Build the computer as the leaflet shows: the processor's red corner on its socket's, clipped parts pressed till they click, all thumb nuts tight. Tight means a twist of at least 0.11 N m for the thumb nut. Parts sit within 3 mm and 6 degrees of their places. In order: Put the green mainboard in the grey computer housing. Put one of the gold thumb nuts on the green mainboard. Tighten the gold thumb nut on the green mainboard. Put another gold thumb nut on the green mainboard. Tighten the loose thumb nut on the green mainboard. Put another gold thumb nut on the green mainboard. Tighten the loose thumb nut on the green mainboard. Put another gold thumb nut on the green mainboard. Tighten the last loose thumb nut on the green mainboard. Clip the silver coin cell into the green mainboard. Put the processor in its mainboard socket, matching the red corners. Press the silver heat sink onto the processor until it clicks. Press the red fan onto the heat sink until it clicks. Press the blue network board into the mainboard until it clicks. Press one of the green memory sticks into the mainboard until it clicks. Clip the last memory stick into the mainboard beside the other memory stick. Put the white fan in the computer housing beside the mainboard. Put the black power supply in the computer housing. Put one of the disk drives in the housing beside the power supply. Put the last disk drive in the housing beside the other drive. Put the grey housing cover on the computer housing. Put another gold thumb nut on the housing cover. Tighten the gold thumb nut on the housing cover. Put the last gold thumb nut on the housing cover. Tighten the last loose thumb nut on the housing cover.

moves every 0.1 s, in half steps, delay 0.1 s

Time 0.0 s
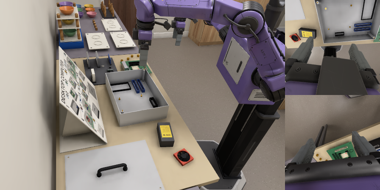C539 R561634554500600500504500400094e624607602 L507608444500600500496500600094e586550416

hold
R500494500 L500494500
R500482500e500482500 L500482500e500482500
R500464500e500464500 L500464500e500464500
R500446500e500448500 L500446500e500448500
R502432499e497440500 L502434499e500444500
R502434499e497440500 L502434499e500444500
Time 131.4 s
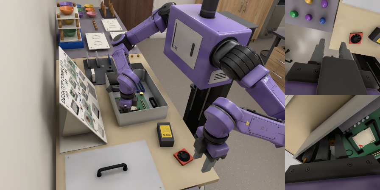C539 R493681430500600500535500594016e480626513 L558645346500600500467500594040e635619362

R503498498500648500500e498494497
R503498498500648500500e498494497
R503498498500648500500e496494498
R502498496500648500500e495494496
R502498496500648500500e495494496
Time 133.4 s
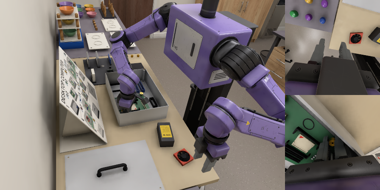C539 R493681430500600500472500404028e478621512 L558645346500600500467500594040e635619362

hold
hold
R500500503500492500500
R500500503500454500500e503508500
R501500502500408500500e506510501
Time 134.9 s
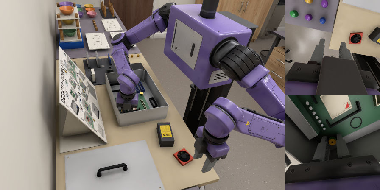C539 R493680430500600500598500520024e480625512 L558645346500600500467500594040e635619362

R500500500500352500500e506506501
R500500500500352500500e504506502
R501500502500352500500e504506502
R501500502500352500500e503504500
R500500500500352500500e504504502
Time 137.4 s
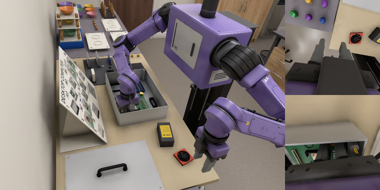C539 R493680430500600500409500459016e482627512 L558645346500600500467500594040e635619362

R500500500500592500500e498500501
R500500500500626500500e498500501
R500500500500642500500e497496502
R501500502500646500500e498496501
R501500502500648500500e497496500
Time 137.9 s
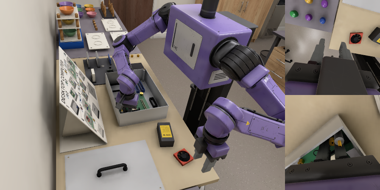C539 R493680430500600500407500536016e482627513 L558645346500600500467500594040e635619362

R501500502500648500500e497496500
R503500500501648502500e496496498
R503500500501648502500e496494498
R503500500500648500500e496494498
R503498500500648500500e497494500
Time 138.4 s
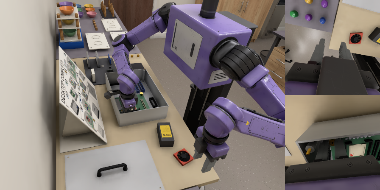C539 R493681430500600500484500599016e481626513 L558645346500600500467500594040e635619362

R502498499500648500500e497496500
R503498498500648500500e498496497
R503498498500648500500e496494498
R503498498500648500500e496494498
R503498498500648500500e496494498
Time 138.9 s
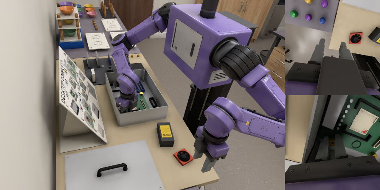C539 R493681430500600500577500563016e480625513 L558645346500600500467500594040e635619362

R503498498500648500500e496494498
R502498496500648500500e496494498
R500498497500648500500e496494498
R500498497500648500500e496494498
R500498497500648500500e496494498
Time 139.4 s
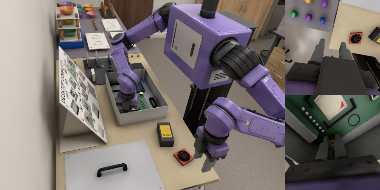C539 R493681430500600500594500465016e479624512 L558645346500600500467500594040e635619362

R500498497500648500500e496494498
R500498497500648500500e496492498
R500498497501648502500e496492498
R499498498501648502500e496492498
R499498498501640502500
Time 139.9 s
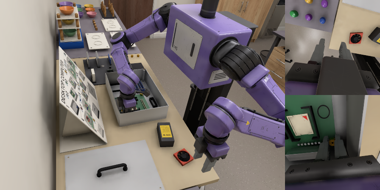C539 R494681430500600500517500401016e479623512 L558645346500600500467500594040e635619362

R499498498500602500500e496494498
hold
R499498498500522500500
hold
hold
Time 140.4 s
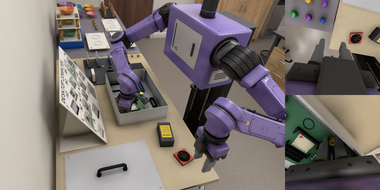C539 R494681430500600500472500404016e478622512 L558645346500600500467500594040e635619362

hold
R499498498500498500515
R499498498500498500508
hold
hold
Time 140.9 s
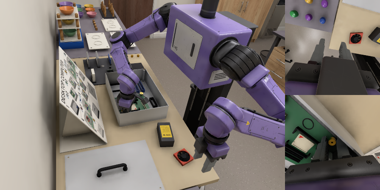C539 R493680429500600500472500404024e478622512 L558645346500600500467500594040e635619362

R501500502500474500500
R501500502500430500500e503504500
R501500502500388500500e504508502
R500500500500364500500e506510501
R500500500500356500500e506508501
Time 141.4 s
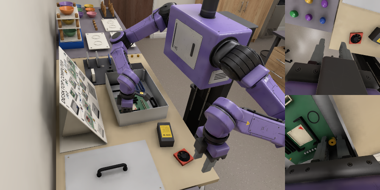C539 R494680430500600500521500402024e479623512 L558645346500600500467500594040e635619362

R500500500500354500500e506508501
R500500500500352500500
R500500500500352500500e504506502
R500500500500352500500e504506502
R500500500500352500500e506510501
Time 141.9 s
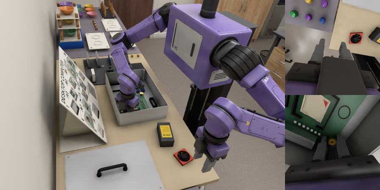C539 R493680429500600500595500468024e479624512 L558645346500600500467500594040e635619362

R500500500500352500500e504508502
R500500500500352500500e503506500
R500500500500352500500e504504502
R500500500500352500500e504504502
R498500501500352500500e504506502
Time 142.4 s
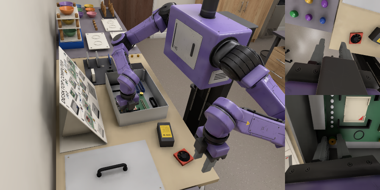C539 R493680429500600500575500566024e480625512 L558645346500600500467500594040e635619362

R500500503500352500500e504506502
R500500500500352500500e503506500
R500500500500352500500e503504500
R500500500500352500500e503504500
R500500500500352500500e504504502
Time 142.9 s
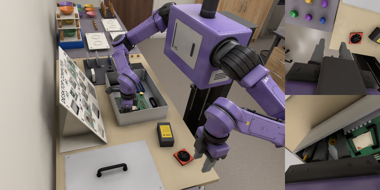C539 R493680430500600500481500598024e481626512 L558645346500600500467500594040e635619362

R500500500500352500500e504506502
R500500500499352498500e504506502
R500500500499352498500e504506502
R500500500499352498500e502504503
R500500500500352500500e503504500
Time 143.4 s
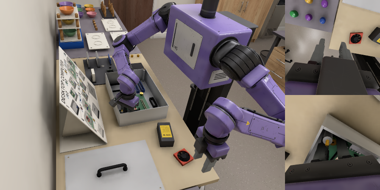C539 R493680429500600500406500533024e482627513 L558645346500600500467500594040e635619362

R500500500500352500500e503504500
R500500500500378500500
R498500501500422500500
hold
hold
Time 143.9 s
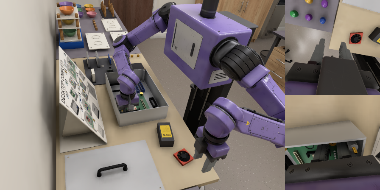C539 R493680430500600500409500460024e482627513 L558645346500600500467500594040e635619362

hold
hold
R500500500500500500476
hold
hold
R500500500
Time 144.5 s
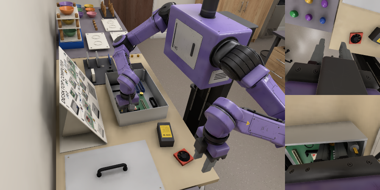C539 R493680430500600500409500459016e482627513 L558645346500600500467500594040e635619362

R500500500500524500500e503504500
R500500500500568500500e501502502
R500500500500612500500e500500500
R500500500500636500500e498498501
R500500500500646500500e497496500
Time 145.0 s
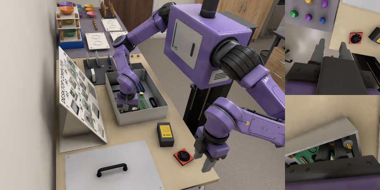C539 R493681430500600500400500506016e482627513 L558645346500600500467500594040e635619362

R501500502500648500500e497496500
R501500502500648500500e497496500
R503500500501648502500e497496500
R503500500501648502500e496496498
R503498500501648502500e496494498
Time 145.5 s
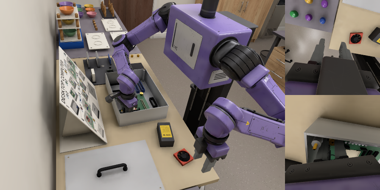C539 R493681430500600500455500589016e481626513 L558645346500600500467500594040e635619362

R502498499500648500500e496494498
R502498499500648500500e496494498
R502498499500648500500e496494498
R502498499500648500500e496496498
R502498499500648500500e496494498
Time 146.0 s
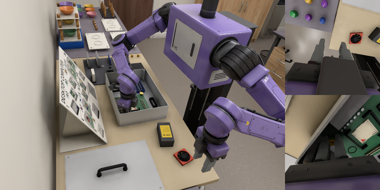C539 R493681430500600500554500584016e480625513 L558645346500600500467500594040e635619362

R502498499500648500500e496494498
R502498499500648500500e496494498
R502498499500648500500e496494498
R500498497500648500500e496494498
R500498497500648500500e496494498
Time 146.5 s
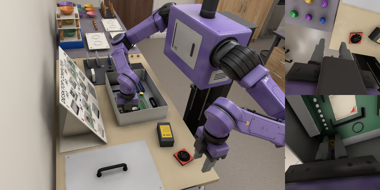C539 R493681430500600500600500506016e480625513 L558645346500600500467500594040e635619362

R500498497500648500500e496494498
R500498497500648500500e496492498
R500498497500648500500e496492498
R500498497500648500500e496492498
R500498497501648502500e496494498
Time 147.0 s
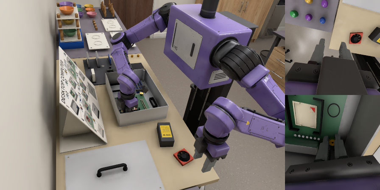C539 R493681430500600500546500411016e479623512 L558645346500600500467500594040e635619362

R499498498501648502500e496494498
R499498498501622502500
R499498498500578500500
R499498498500536500500
hold
